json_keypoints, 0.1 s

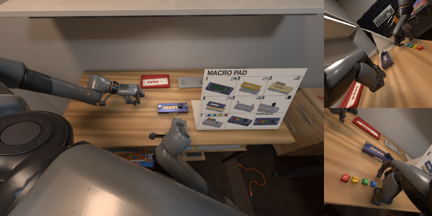R 364 60 18, 0 0 -100, 100 10 0, 18, tips 17 22 108, 26 69 109, 6 44 75, -13 41 67. L 450 287 58, 19 -36 -91, -43 81 -41, 0, tips 34 -48 86, 23 -37 119, 6 -44 75, -13 -40 67. Head 22 56. Camera 116 27 597, 52 21 -83, 37 -93 0
{"right": {"points": [364.2, 60.5, 137.6, 345.3, 58.3, 17.6, 383.1, 62.1, 17.6], "thumb": [17.2, 21.9, 107.7], "index": [26.0, 68.7, 108.7], "middle": [5.6, 44.0, 74.5], "ring": [-13.1, 40.5, 66.9]}, "left": {"points": [426.9, 329.9, 168.0, 445.4, 295.0, 54.3, 454.0, 278.9, 62.4], "thumb": [34.5, -47.8, 86.2], "index": [22.6, -36.7, 119.2], "middle": [5.6, -43.6, 75.1], "ring": [-13.1, -40.0, 66.9]}, "head": [0.382, 0.978]}

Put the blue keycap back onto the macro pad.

{"right": {"points": [364.3, 62.1, 126.8, 345.9, 60.1, 6.8, 382.2, 63.6, 6.7], "thumb": [17.2, 22.5, 107.7], "index": [25.8, 68.4, 108.7], "middle": [5.6, 43.8, 74.2], "ring": [-13.0, 40.6, 66.9]}, "left": {"points": [426.9, 329.5, 168.1, 445.3, 294.6, 54.3, 453.9, 278.5, 62.4], "thumb": [25.6, -45.8, 81.5], "index": [23.6, -46.6, 124.2], "middle": [5.6, -43.8, 75.2], "ring": [-13.0, -40.0, 66.8]}}
